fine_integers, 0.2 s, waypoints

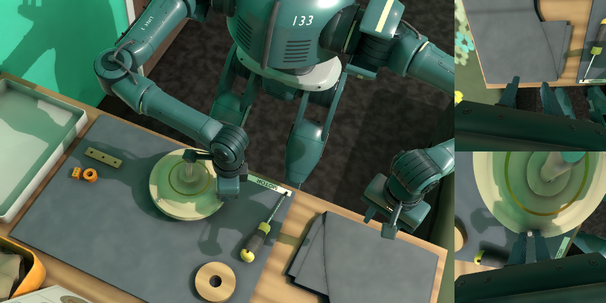R 410 25 70, 0 -1 -100, -90 -44 1, 16. L 401 363 191, 0 0 -100, -26 -97 0, 40. Base. Camera 938 228 1104, -51 -20 -83, -42 91 4
40966,2454,7002,26591,-16487,105,1585,40064,36279,19070,31123,-4064,-23,4030,0,0,0

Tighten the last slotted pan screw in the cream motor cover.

40969,2457,6859,26577,-16508,52,1585,40088,36213,19134,31153,-4047,3,4030,26,60,-3
